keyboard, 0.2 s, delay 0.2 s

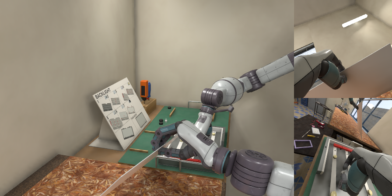R 246 579 1125, 0 100 0, -65 0 -76, 6, tips 24 39 133, 26 77 136, 9 54 87. L 37 348 697, -73 50 47, 42 87 -27, 0, tips 22 -46 152, 30 -62 153, 5 -63 153. Base. Camera 599, 0 28 96, 100 1 0

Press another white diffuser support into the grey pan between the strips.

R> a7 r27 w18 q3 x1 thumb 1 0 0
